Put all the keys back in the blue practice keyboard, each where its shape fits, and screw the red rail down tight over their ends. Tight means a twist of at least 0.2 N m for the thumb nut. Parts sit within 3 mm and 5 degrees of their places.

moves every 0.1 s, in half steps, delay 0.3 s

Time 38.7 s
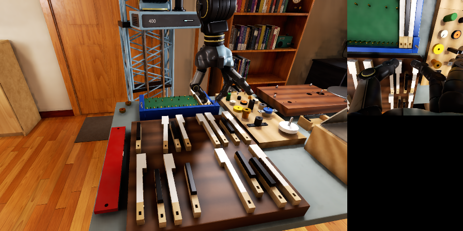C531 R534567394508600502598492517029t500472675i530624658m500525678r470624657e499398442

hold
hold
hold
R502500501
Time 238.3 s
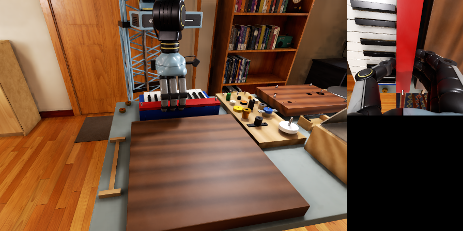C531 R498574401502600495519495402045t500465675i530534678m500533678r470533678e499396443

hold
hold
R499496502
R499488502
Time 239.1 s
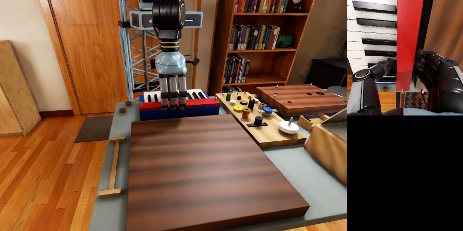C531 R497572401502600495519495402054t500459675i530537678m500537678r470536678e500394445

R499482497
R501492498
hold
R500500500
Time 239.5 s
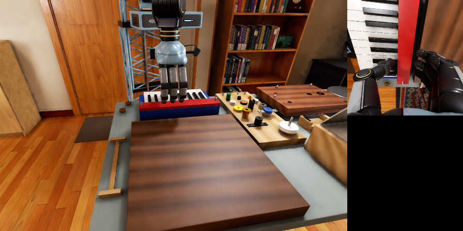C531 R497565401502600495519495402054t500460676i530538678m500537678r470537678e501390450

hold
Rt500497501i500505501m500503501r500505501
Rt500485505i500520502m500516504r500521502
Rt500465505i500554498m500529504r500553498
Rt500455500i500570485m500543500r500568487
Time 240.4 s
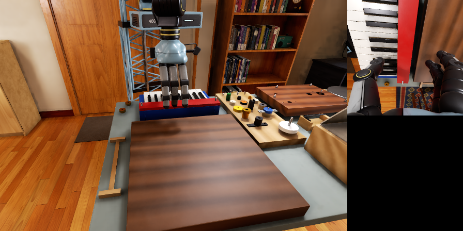C531 R498564401502600495519495402139t500418680i530609669m500581681r470608669e502390450

Rt500496499
R492500502500504500500t500502500m500497500
R478498505500510500500t500507500m500493500
R459498510502518501500t500510500m500491500
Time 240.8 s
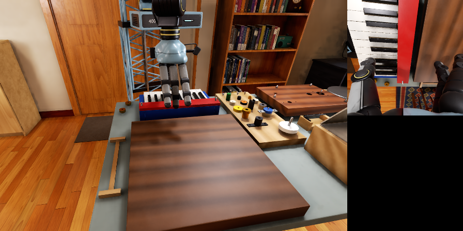C531 R498564401502600495519495402152t500408676i530623658m500590678r470622659e502390450

R437498515504526500500t500510499m500490499
R422500520504532500500t500509499m500490499
R415498520504534500500t500508499m500490499
R415498520504534500500t500507500m500490500
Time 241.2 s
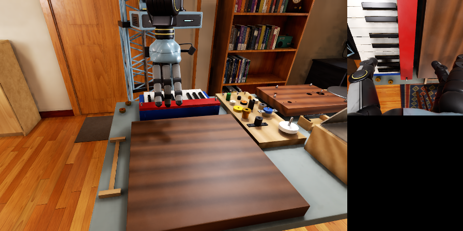C531 R491564402501600496509496400142t500416677i530625657m500581679r470623659e500389450

R417500520504534500500t500507500m500490500
R416500522504534500500t500507500m500489501
R415500523502534501500t500507499m500489500
R417502520500534500500t500508499m500489500
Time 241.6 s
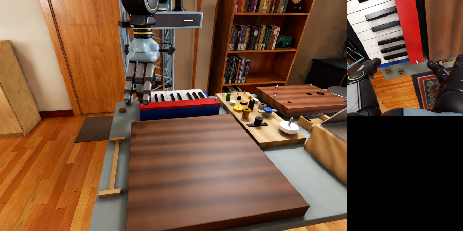C531 R471564407501600499481499402117t500426676i530625657m500567678r470623659e489388449

R423508518500536500500t500508500m500489500
R437522515502528501500t500508500m500489500
R460540511501516503500t500509500m500488500
R480554506t500510500m500488500
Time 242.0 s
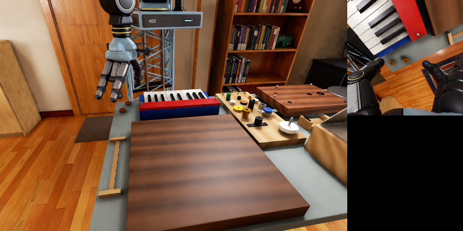C531 R454565411501600500456500410095t500435676i530625657m500553678r470623659e479389447

R492560502t500510500m500488500
R497556501t500509500m500488500
R502546501t500509500m500489500
R502528501t500510500m500495500
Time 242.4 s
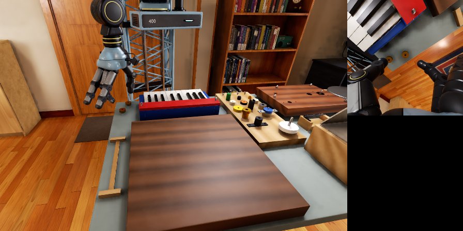C531 R448575413500600500450500414071t500445676i530625657m500539678r470623659e471396440

R500512500498500499500t500511500m500496500
Rt500512500
Rt500512500
Rt500501500m500498500
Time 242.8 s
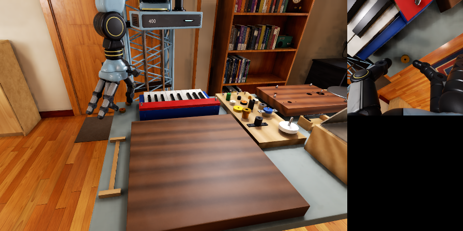C531 R448582413500600500450500414050t500456676i530625657m500530678r470623659e466401436

Rt500505499i500498501m500490498r500500499
Rt500502500i500500499m500499500r500502498
Rt500505500i500501499m500502500
Rt500505500
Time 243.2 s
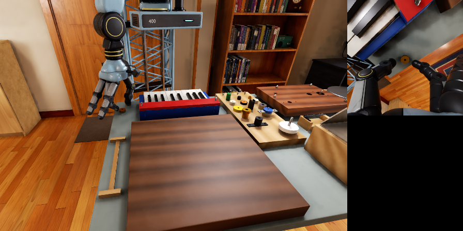C531 R448582413500600500450500414040t500464676i530625657m500527678r470623659e466401436

R502506501t500504499i500499501m500495499r500503497
R502516501t500501500i500500501m500501500r500503497
R502524501t500501500r500505496
R502524501
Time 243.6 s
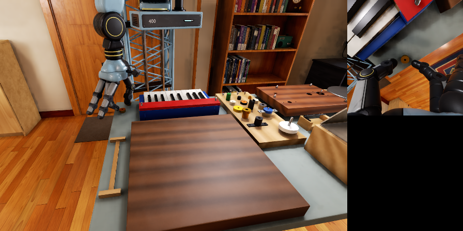C531 R448582413500600500450500414035t500469676i530625656m500527678r470622660e466401436

R502516501r500503497
R500506500
hold
R500502500
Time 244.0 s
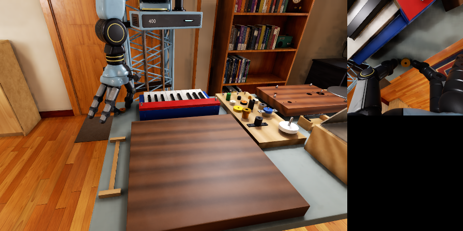C531 R448587413500600500450500414034t500470676i530624658m500527678r470625657e463405434

hold
Rt500503500m500498500
Rt500504500m500496500
hold
Rt500504500m500496500
Rt500504500m500496500
Rt500504500m500496500
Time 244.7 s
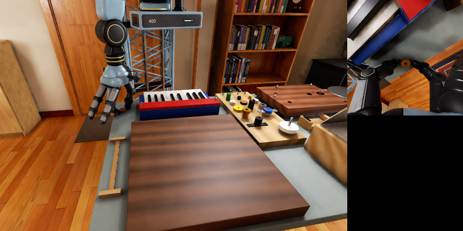C531 R448587413500600500450500414031t500471676i530624658m500526678r470625657e463405434

R500496500t500504500m500496500
R500484500t500501500m500501500
R500460500t500502499m500495498r500499501e533470518
R498432499t500506498i500497503m500489496r500493506e552450534
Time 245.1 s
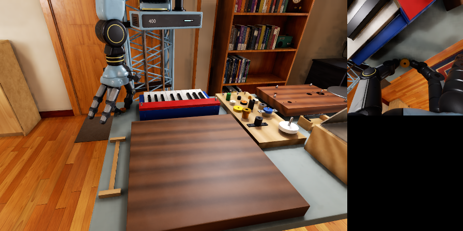C531 R448587413500600500450500414024t500474676i530624658m500522678r470625657e463405434

R501414498t500509497i500492506m500485495e560438548
R500408500i500490508r500492506e560436555
R505420496502496501500t500509497i500492506r500492506e554448550
R513442489502490501500i500492506r500492506e544466536
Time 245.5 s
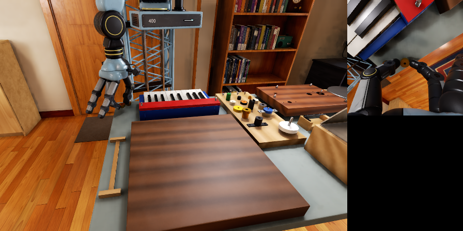C531 R448579413500600500450500414022t500475676i530623658m500521677r470623659e468399438

R518464485502480501500i500492505r500492505e533482523
R520480482502468501500i500492505r500492505e522492511
R524492480500462500500t500509497i500493504r500492505e512498503
R527498475500462500500i500493504r500492505e508502498
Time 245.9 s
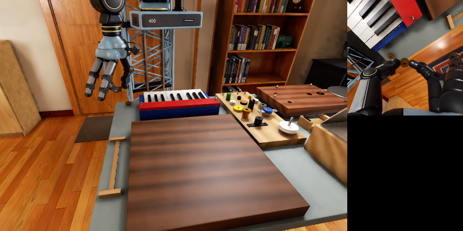C531 R450562412500600499453500412021t500476675i530612667m500520677r470613666e478387448

R530500474500462500500i500494503r500492504e507504497
R529498476500462500500e507504497
R529498476500462500500i500496502r500496502e507504497
R529500476500462500500i500496502r500496501e505504496
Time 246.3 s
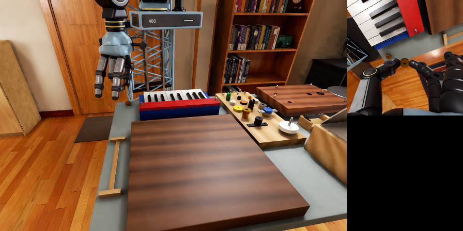C531 R455560407500600500480500402021t500476675i530602673m500520677r470602673e482386450

R529502476500462500500e503504495
R529500476498462499500e503504495
R527500479499462497500e502504497
R525500482501462498500e498504496
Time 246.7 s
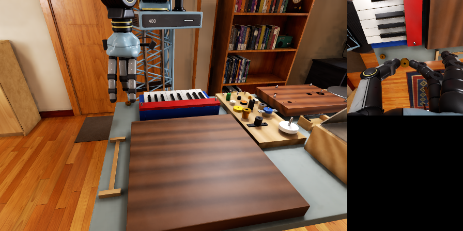C531 R461560403500600500505500400021t500476675i530598675m500520677r470596676e483387449

R520504482500468500500
R517508484500480500500
R512510491
R506508494498498499500
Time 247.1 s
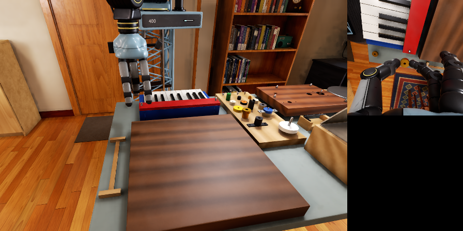C531 R467560397500600500536500407021t500476675i530596676m500520677r470594676e483388448

hold
hold
hold
hold
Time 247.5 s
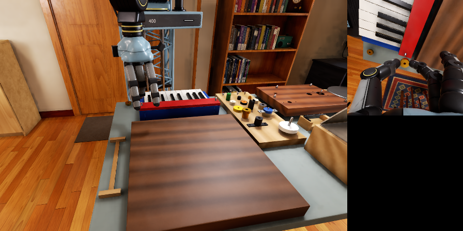C531 R470562396500600500542500409021t500476675i530596676m500520677r470594676e484390446

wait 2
R505506503
R511512505
R511518505
R510518504
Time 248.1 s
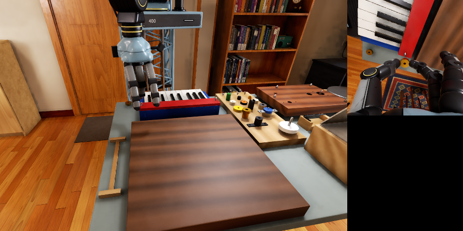C531 R469562396501600500542499409021t500476675i530596676m500520677r470594676e483390446

R503516502
R502514501
R500512500
R500512500
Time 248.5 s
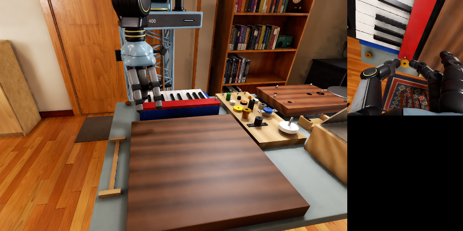C531 R471565396501600500542500409021t500476675i530596676m500520677r470594676e484392444

R500512500
R500512500
hold
R502502501
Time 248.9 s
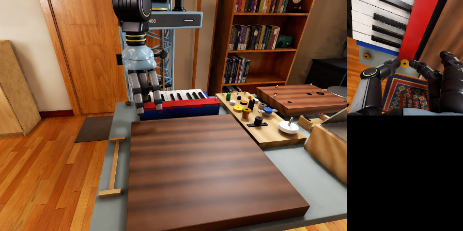C531 R472568396501600500542500409021t500476675i530596676m500520677r470594676e483394443

hold
hold
R500502500502540501500t500510497i500499500m500484495r500501500
R500502500502582501500t500512496m500482493
R500504500500600500500i500499500m500481493
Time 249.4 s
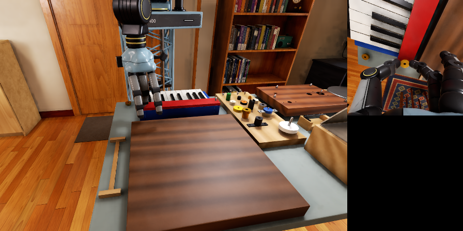C531 R471569396501600500542499409020t500476675i530596676m500520677r470594676e483394442

R497504501500602500500t500513496
R497502501502602501500
R497502501501602503500
R497504501499600502500e563520501
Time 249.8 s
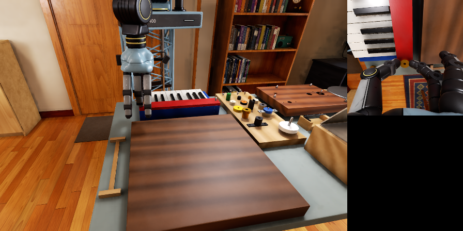C531 R471569396501600500487500401020t500476675i530595676m500520677r470595676e492396442

R497504501500600500500
R497504501500602500500
R496504502502602501500
R496502502501600503500
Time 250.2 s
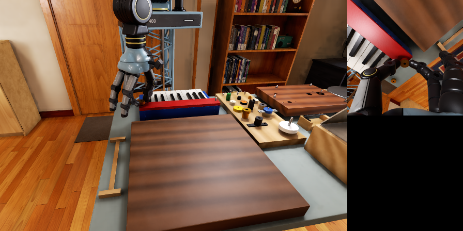C531 R471569396501600500423500436020t500476675i530594676m500519677r470595676e504399442

R496504502501596503500
R496504502499596502500
R496504502500596500500
R496504502500594500500e549530500
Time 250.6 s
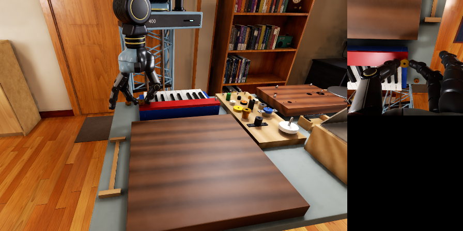C531 R471569396500600500400500504020t500476676i530594676m500519677r470595676e516404442

R496504502499592502500
R496502502501570503500
R496504502502534501500
hold
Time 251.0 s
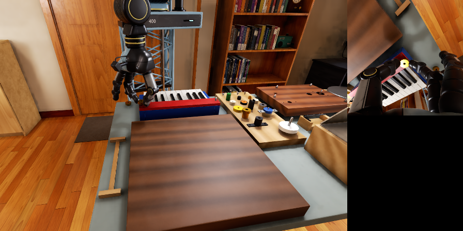C531 R471569397501600500420501560020t500476676i530594676m500519677r470595676e523408443

hold
R496502500t500510497m500488496
R496502500500494500500t500503499m500496499
R497502501500462500500t500499500m500501500
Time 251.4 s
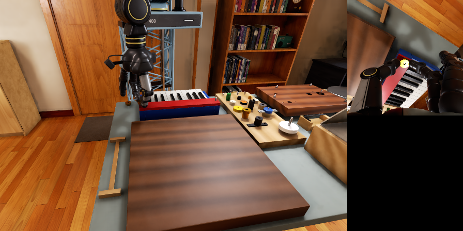C531 R471569397501600500443500582020t500476676i530594676m500519677r470595676e527411443

R497502501500430500500
R500502500500412500500t500499500
R500500500500406500500m500501500e462478498
R502498501500404500500t500498500m500503500
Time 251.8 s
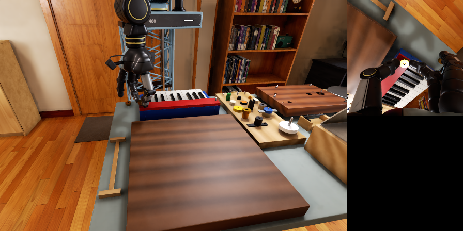C531 R471570397501600500424500565023t500474676i530594676m500520678r470595676e523408443

R502500501500404500500t500498500
R498500499500402500500
R498500499500400500500t500500499i500511494m500502500r500511494
R500498500501398498500t500501500i500516491m500502500r500515492
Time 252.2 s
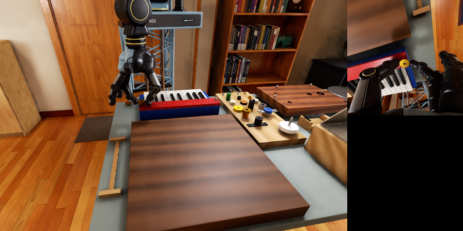C531 R471570397500600500400500508026t500472676i530594676m500522678r470595676e517405442

R502498501501396498500t500501500i500517490m500502500r500517490
R500498500501394498500t500500501i500514491r500514491
R500500500500394500500i500511492m500501500r500512491e446486500
R500500500498394499500i500509493r500510493
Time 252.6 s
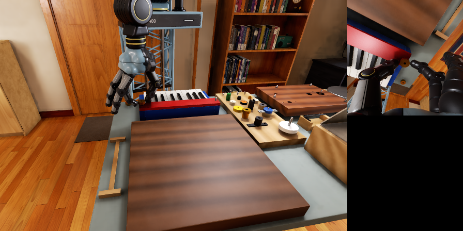C531 R471570397500600500428500430029t500472676i530609668m500525678r470609669e502399442

R500500500499392497500i500507495r500507494
R500500500501392498500t500500499r500504497
R500500500500394500500i500503498r500501499e456494499
R502498501500394500500r500504497
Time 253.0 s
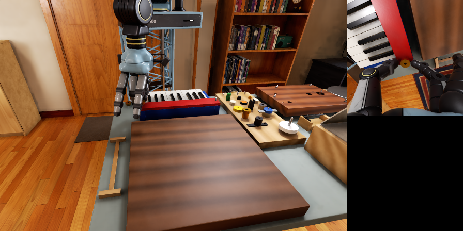C531 R471570397500600499490499400030t500472676i530620660m500525678r470622659e493396442

R500498500500394500500i500501499r500502498
R498500499501394498500
R500500500501392498500
R502500501498392499500i500502498
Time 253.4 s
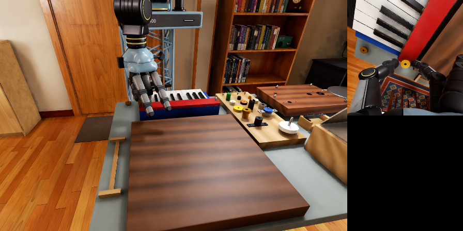C531 R471569397500600500565500424030t500472676i530625657m500526678r470624658e482394442

R502500501498394499500
R500500500500394500500
R500500500500394500500e454504502
R500500500501394498500
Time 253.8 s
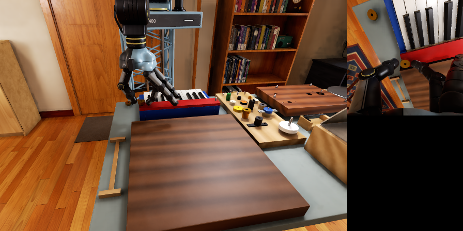C531 R471570397500600500600500505030t500472675i530623659m500526678r470625657e468394442

R500500500499394497500e450506502
R500500500498394499500
R502500501498394499500
R502500501500392500500
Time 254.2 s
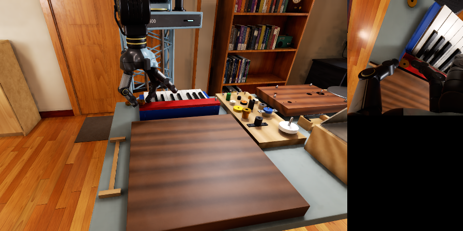C531 R471570397500600500573500568030t500472675i530623659m500526678r470625657e461395442

R498500499500392500500
R500500500498398499500
R502500501499424497500
R499500502501452498500
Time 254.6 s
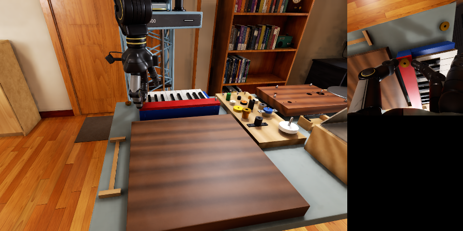C531 R471570397500600500491500600030t500472675i530623659m500526678r470625657e447397443

R501500498500466500500
R502500501500468500500
R502500501500466500500e455518505
R499500502500466500500e418536508
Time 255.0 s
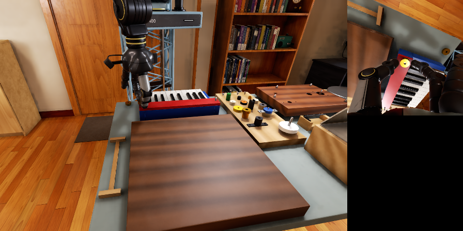C531 R471570397500600500452500588030t500472675i530623659m500526678r470625657e440400443

R498500499498478499500e429532508
hold
hold
R502500501500500500500
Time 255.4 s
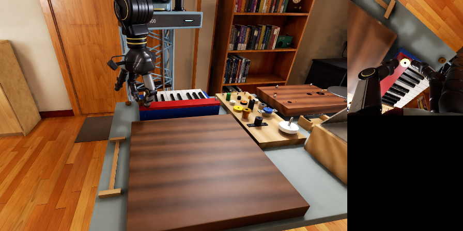C531 R471570397500600500432499573030t500472675i530623659m500526678r470625657e430404444

hold
hold
hold
Rt500502500i500502498m500498500
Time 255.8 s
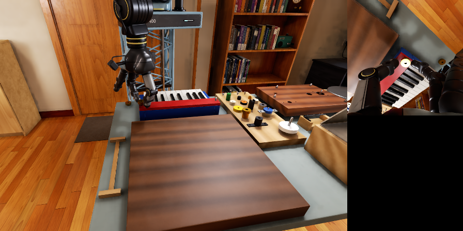C531 R471570397500600500431500572030t500472675i530623659m500526678r470625657e426406445

Rt500505500m500495500
Rt500509500m500492500
Rt500501500m500499500
Rt500502499i500501499m500494498r500497503
Rt500507497i500497502m500486494r500493506
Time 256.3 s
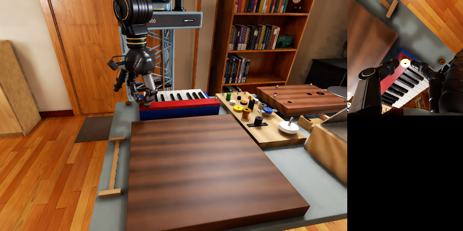C531 R471570397500600500431500572025t500474675i530622660m500523678r470625657e426406445

Rt500511496i500494505m500481493r500493506
Ri500493506r500492506
Rt500512496i500495504m500481493r500492506
Ri500495503r500492506
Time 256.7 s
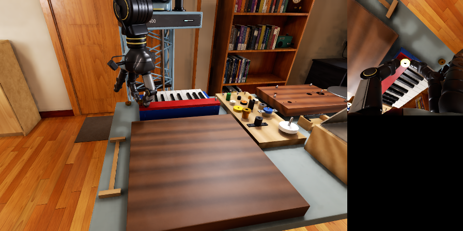C531 R471570397500600500431500572022t500476675i530619662m500521677r470622659e426406445

R500498500500514500500i500496503r500492505
R500498500500550500500r500492505
R500500500500582500500i500501499r500493504
R500500500502596501500r500493504
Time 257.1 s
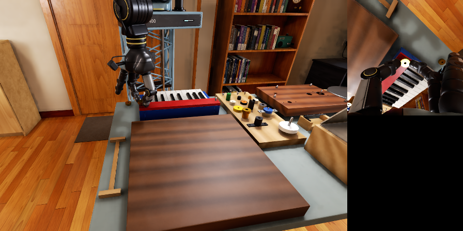C531 R471570397500600500431500572020t500477675i530611668m500521677r470612667e426406445

R500498500502598501500
R500500500502600501500r500495502
R500500500500604500500
R500500500500608500500r500496501
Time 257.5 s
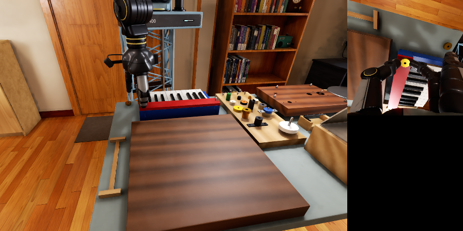C531 R471570397500600500475500597020t500477675i530605672m500520677r470603673e434402444

R497500501502608501500r500496502
R497500501502608501500
R497500501502608501500
R497500501502608501500
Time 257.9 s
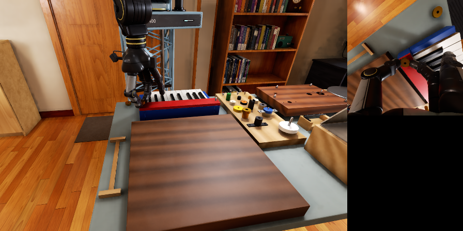C531 R471570396501600499550500586020t500477675i530603673m500520677r470597675e446398443

R497500501502608501500
R497500501502606501500
R497500501502606501500
R497500501502608501500
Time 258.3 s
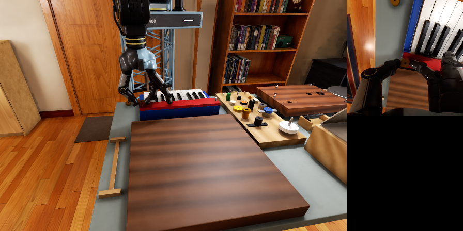C531 R471570396501600500597500523020t500477675i530603673m500521677r470595677e457396442

R497500501502608501500
R498500503499606502500
R498500503499606502500
R499500502502608501500
